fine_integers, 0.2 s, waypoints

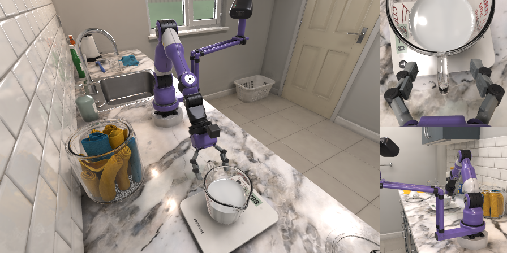R 456 -41 92, 63 -5 -78, -8 -100 0, 72. Camera 742 -251 498, -73 37 -58, 47 88 -3
45638,-4136,9238,29308,-1219,10385,7208

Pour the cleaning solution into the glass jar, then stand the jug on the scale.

45009,-4014,10138,29308,-1215,10387,8153
